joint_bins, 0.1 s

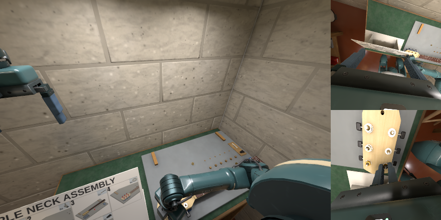R joints 30 37 -74 127 -141 96 -32, 250 -102 68, 1 2 -100, -93 -37 -1, 12. L joints 122 42 -92 99 117 -106 60, 414 184 488, 0 0 -100, 0 -100 0, 110. Torso joints 483. Base. Head -22 32. Camera 112 -33 650, 79 -32 -53, -37 -93 0

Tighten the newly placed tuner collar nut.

127 128 129 128 128 129 134 61 128 128 128 128 128 128 128 255 128 128 128 128 128 128
